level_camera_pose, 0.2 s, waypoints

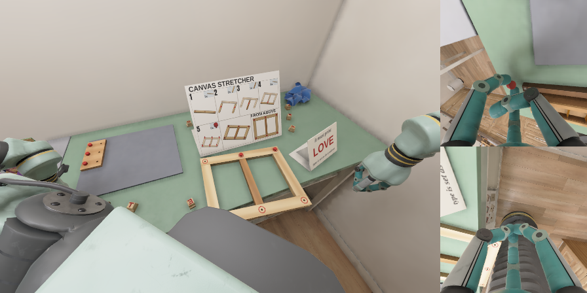R 438 463 243, 0 100 1, 2 1 -100, 0, tips 0 -6 146, 4 3 147, -5 2 147. L -555 543 194, -34 91 -25, 73 42 54, 24, tips 0 -29 102, 13 -6 148, -16 -7 148. Base. Head 27 48. Camera 1420, 0 75 67, 100 0 0
R610616311500600501502501400000t500500500i500500500m500500500 L361636299466591475573542554024t500500500i500500500m500500500 B500500500 E500500

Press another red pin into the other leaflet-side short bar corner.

R609616311500600501502501400048t500529478i465479464m537480462 L361635299466591475573542554009t500501500i496500499m505500498
